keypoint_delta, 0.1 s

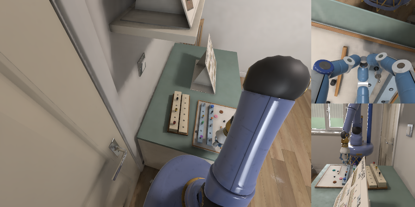R 348 727 258, 0 100 0, -85 0 52, 11, tips 0 -13 146, 13 7 146, -11 6 146. Base. Camera 782, 0 80 60, 100 0 0

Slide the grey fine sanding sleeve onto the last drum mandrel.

R499497501491499505510499494t500504498i495497497m505497497
